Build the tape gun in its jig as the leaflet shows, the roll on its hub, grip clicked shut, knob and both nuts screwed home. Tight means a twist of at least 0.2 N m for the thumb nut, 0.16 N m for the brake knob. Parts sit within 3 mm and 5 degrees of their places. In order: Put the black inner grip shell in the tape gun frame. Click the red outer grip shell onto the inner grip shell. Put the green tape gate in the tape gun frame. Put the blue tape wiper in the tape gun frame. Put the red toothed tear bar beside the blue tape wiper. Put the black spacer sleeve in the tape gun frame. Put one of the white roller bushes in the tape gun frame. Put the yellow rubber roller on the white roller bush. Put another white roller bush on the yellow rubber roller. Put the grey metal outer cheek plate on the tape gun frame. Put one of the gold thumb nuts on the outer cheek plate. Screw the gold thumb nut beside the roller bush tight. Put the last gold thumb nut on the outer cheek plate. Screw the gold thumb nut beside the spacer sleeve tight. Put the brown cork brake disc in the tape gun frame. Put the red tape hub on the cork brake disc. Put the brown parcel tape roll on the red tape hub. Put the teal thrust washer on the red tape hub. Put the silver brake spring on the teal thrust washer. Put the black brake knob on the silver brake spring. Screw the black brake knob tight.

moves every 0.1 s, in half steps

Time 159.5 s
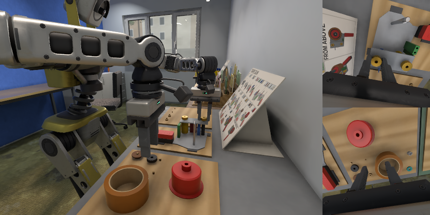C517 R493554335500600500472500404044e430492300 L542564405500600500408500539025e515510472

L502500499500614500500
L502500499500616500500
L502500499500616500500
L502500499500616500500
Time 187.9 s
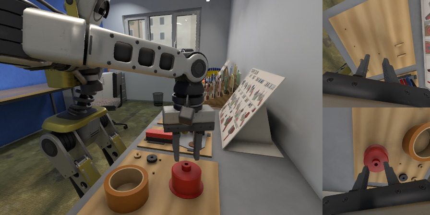C517 R515562336500600500400500494038e450491309 L532554469500600501565500424033e495499530

hold
R501512502
R500522503
R500524503
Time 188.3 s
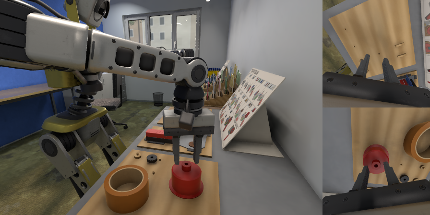C517 R515565337500600500400500494038e450493309 L532554468500600501565500424033e495499530

R501522502
R502520499
R502516499
hold
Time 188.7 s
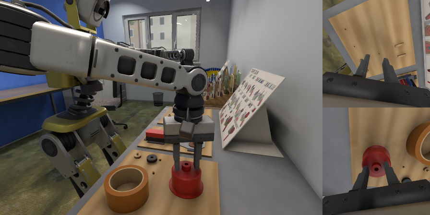C517 R515568337500600500400500494038e451495309 L532554468500600501565500424033e495499530

R500502500
R500500500500500500462
hold
hold
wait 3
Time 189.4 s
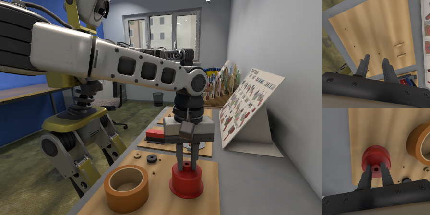C517 R515568337500600500400500494022e451495309 L532554468500600501565500424033e495499530

R500488500
R501474504
R503456516
R506444532
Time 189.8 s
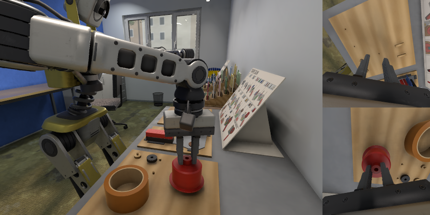C517 R516563338500600500400500494022e451492309 L532554468500600501565501424033e495499530

R513440555
R521442572
R523448584
R524450588e546470547
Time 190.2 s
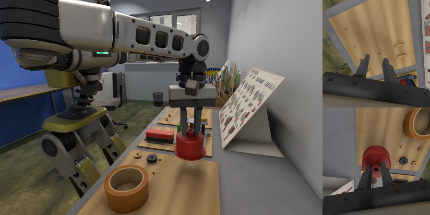C517 R520551353500600500400500494022e459487315 L532554469500600501565501424033e495499530

R522448589
R524446591
R524450588
R523458584
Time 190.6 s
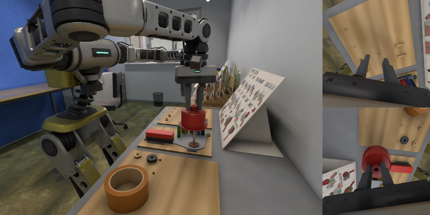C517 R525539372500600500400500494022e469481328 L532554468500600501565501424033e495499530

R519476571
R515496553
R509516532 L500500500
R505528514
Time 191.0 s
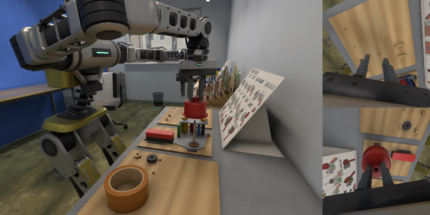C517 R529538385500600500400500494022e474481337 L532554469500600501565500424033e495499530

R501526504
R501516502
hold
hold
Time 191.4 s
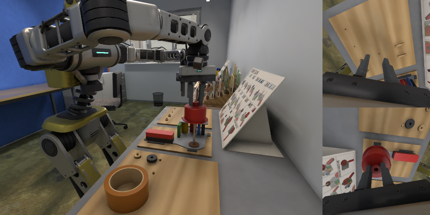C517 R529541385500600500400500494022e475483337 L532554469500600501565500424033e495499530

R500500500
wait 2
R498504501
R498508501
R498510501
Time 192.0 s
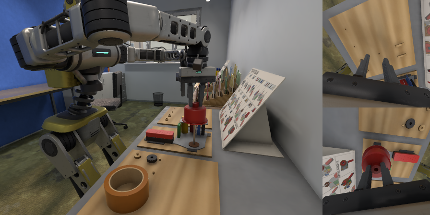C517 R529542385500600500400500494022e475483337 L532554469500600501565500424033e495499530

R500510503
R501512502
R501512502
R500508500
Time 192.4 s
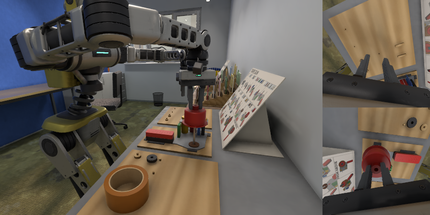C517 R529545386500600500400500494022e475484338 L532554469500600501565500424033e495499530

hold
hold
hold
R500510500
R500526500
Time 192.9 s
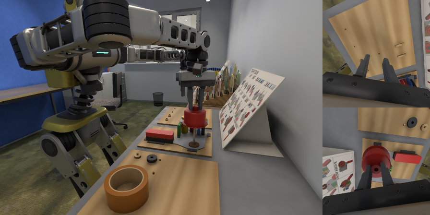C517 R529546386500600500400500494022e476485337 L532554469500600501565500424033e495499530

R500542500
R502552499
R499558498
R499558498
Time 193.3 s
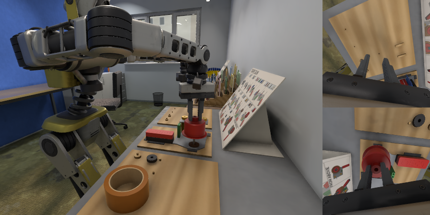C517 R529556385500600500400500494022e476490337 L532554469500600501565500424033e495499530

R500550500e503520503
R503540500e502514506
R500526500
R499516498
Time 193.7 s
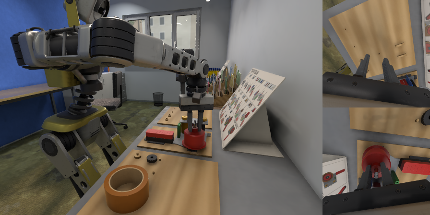C517 R529566386500600500400500494022e477494338 L532555469500600501565501424033e495499530

hold
hold
hold
R500504500500500500515
R500504500500500500510
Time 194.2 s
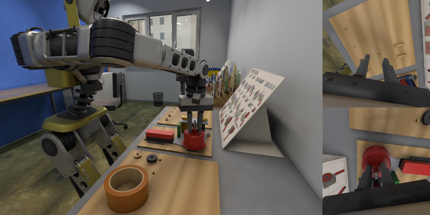C517 R529567386500600500400500494026e477495338 L532554469500600501565500424033e495499530

hold
hold
hold
hold
R500486500
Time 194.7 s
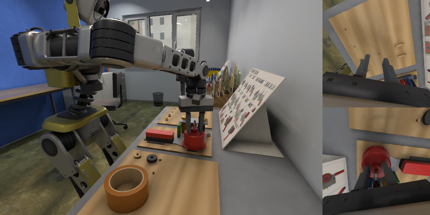C517 R529567385500600500400500493032e477495338 L532554469500600501565500424033e495499530

R501470502
R501450502
R497438500500500500540
R491436489500500500540
